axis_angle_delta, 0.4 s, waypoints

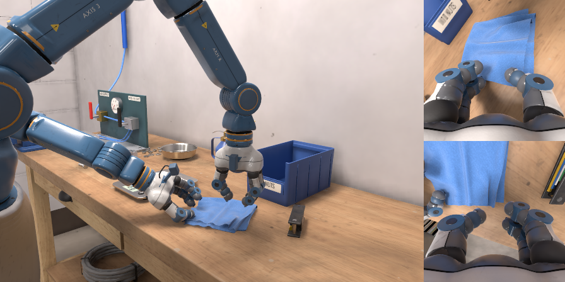R 267 -570 88, 0 1 -100, -31 -95 -1, 25, tips 0 -24 115, 15 24 117, -15 24 117. L 333 -450 31, 15 -81 -57, -93 8 -35, 30, tips 0 27 115, 15 -25 118, -15 -25 117. Camera -481 -541 385, 97 4 -23, 4 -100 0

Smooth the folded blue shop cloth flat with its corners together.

right position: 0.2 0.6 -1.1; rotation: -1.00 -0.01 0.00 0.5; gripper: 2.4; thumb: 0.0 -0.1 0.1; index: 0.0 0.0 0.0; middle: 0.0 0.0 0.1
left position: 0.0 0.0 0.0; gripper: 3.0; thumb: 0.0 0.0 0.0; index: 0.0 0.0 0.0; middle: 0.0 0.0 0.0
